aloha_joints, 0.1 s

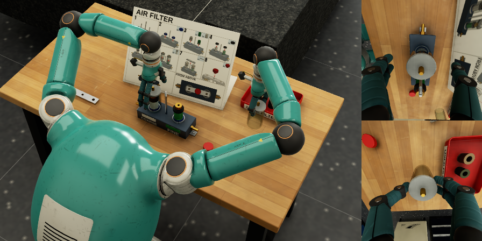R joints 137 84 -92 98 111 -94 43, 514 -292 978, 0 0 -100, 100 0 0, 46, tips 0 -31 145, 12 31 146, -12 33 147. L joints 134 58 -72 116 -66 93 90, 395 59 976, 0 -1 -100, 100 0 0, 123, tips 0 72 147, 12 -67 148, -12 -69 148. Torso joints 355. Base. Camera -653 -660 2337, 55 32 -77, 50 -86 0
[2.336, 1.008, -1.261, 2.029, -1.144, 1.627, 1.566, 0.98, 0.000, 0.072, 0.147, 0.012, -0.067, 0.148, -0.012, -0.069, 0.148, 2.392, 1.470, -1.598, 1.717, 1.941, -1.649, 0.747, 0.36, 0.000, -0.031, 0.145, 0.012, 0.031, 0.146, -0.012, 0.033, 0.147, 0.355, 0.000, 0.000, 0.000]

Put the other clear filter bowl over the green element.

[2.336, 1.009, -1.261, 2.028, -1.144, 1.628, 1.566, 1.00, 0.000, 0.076, 0.145, 0.012, -0.074, 0.146, -0.012, -0.074, 0.146, 2.392, 1.470, -1.598, 1.717, 1.941, -1.650, 0.747, 0.25, 0.000, -0.002, 0.134, 0.012, 0.009, 0.139, -0.012, 0.007, 0.139, 0.355, 0.000, 0.000, 0.000]
